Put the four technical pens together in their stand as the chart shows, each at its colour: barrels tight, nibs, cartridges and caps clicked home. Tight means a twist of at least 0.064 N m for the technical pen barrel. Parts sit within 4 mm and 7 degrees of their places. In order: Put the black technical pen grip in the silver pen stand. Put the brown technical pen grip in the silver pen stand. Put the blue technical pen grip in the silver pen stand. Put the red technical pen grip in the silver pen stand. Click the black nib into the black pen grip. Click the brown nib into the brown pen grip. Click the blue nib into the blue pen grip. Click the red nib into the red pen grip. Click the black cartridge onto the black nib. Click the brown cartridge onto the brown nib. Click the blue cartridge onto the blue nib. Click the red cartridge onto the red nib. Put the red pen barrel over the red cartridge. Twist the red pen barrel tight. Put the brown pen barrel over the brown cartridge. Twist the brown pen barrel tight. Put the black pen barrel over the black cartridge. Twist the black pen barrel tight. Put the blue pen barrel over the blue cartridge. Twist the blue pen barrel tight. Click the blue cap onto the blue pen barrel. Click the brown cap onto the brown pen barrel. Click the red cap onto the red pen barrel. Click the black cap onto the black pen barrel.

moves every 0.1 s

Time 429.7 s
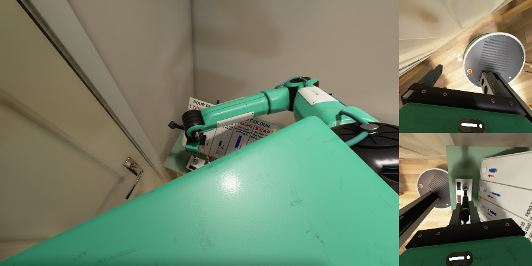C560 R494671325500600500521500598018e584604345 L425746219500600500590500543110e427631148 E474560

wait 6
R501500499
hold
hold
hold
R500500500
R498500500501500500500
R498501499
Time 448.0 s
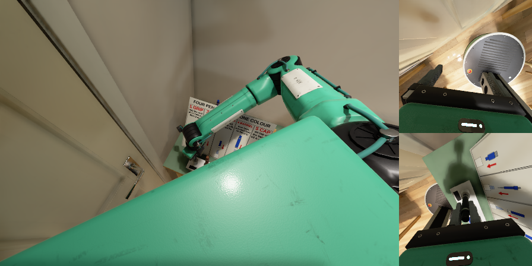C560 R494691326500600500561499580018e570592355 L426745219500600500590500543110e427631148 E474560

R501500500500553500500
R501500500500552500500
R501500500501552500500
R501500499501553500500
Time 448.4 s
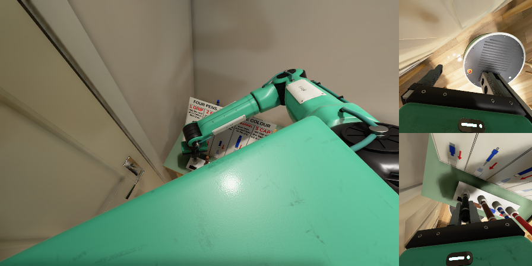C560 R494692326500600500600500506018e576600350 L426745219500600500590500543110e427631148 E474560

R501500500501553500500
R501500500501553500500e508515488
R501500500500553500500
R500500499500552500500
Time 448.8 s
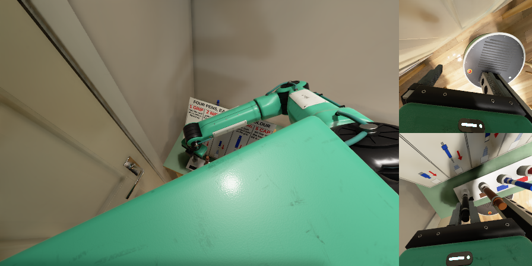C560 R494692326500600499575499434018e580607344 L425746220500600500590500543110e427631148 E474560

R500500499501552500500
R500500499501552500500
R501500500501553500500
R501500500501553500500
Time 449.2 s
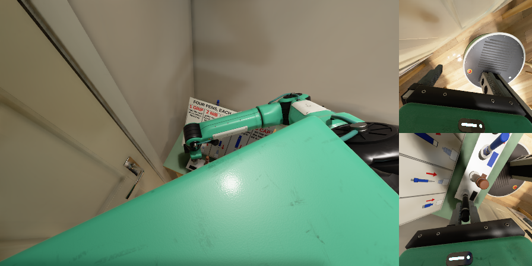C560 R494692326500600500509500400018e583615338 L425746220500600500590500543110e427631148 E474560

R501500499501553500500
R501500499501553500500
R501500499500553500500
R501500499500553500500
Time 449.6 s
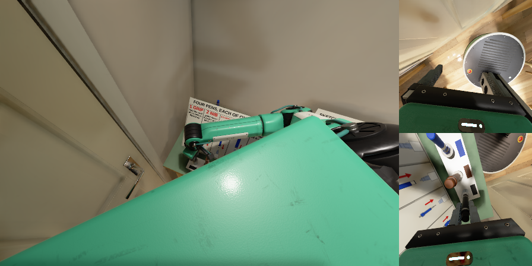C560 R494692326500600499437500423018e585622330 L426746220500600500590500543110e427631148 E474560

R501500499501553500500
R501500499501552500500e501515481
R501500500500553500500
R501500500500553500500
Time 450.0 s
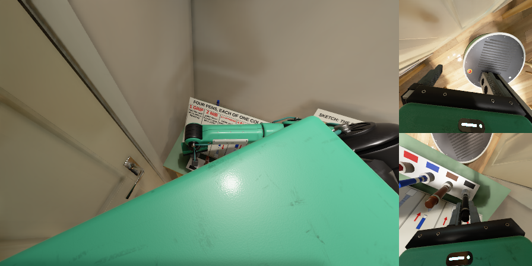C560 R494692326499600500401499488018e587629321 L425746220500600500590500543110e427631148 E474560

R501500499501553499500
R501500499501549499500
R501500499500542499500
R501500500500534500500
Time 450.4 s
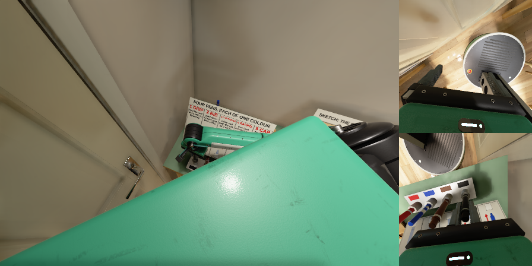C560 R494692326500600500412500547018e586636311 L426746220500600500590500543110e427631148 E474560

R502500500500524500500
R502500500500514500500
R501500499500506499500
R501500499
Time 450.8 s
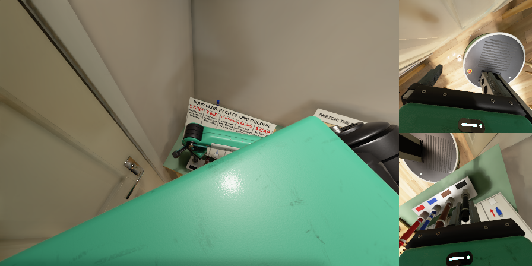C560 R494692326500600500426500568018e585639307 L425746220500600500590500543110e427631148 E474560

hold
hold
R502500499501500500515
R502500499501500500512
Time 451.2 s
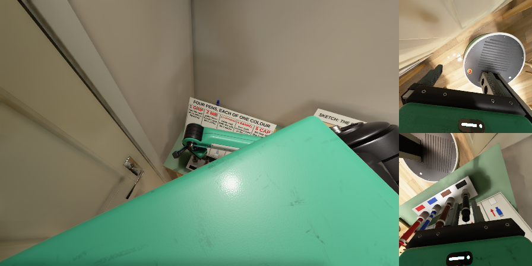C560 R494692326500600501426500568030e585639307 L425746220500600500590500543110e427631148 E474560

hold
hold
R499499499500494500500
R500499499500485500500
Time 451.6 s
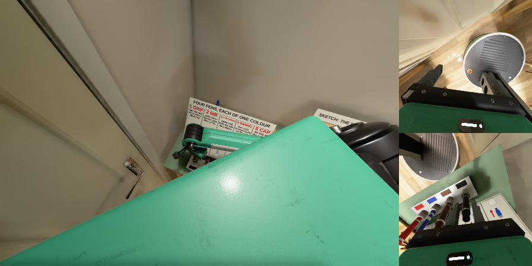C560 R494692326500600501422499563030e585639308 L425746220500600500590500543110e427631148 E474560

R501499500500475500500
R500499500500466500500
R500499499500458500500
R500499499500452499500
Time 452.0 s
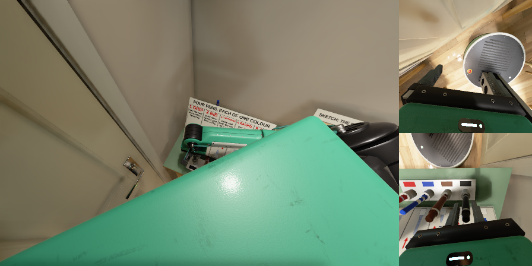C560 R494692326500600501401500515030e586634315 L425746220500600500590500543110e427631148 E474560

R500499500500449500500
R500499499499447500500
R501499499499447500500
R500499499500448500500
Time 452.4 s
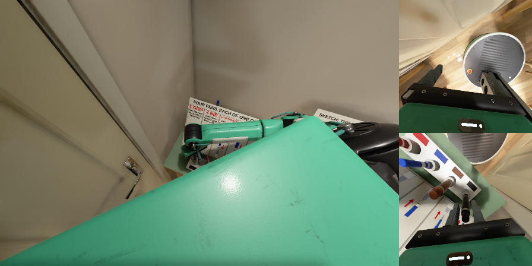C560 R494692326500600500418500442030e586626325 L425746220500600500590500543110e427631148 E474560

R500499499500448500500
R500499499499448500500
R501499500499448500500
R501499499500448500500
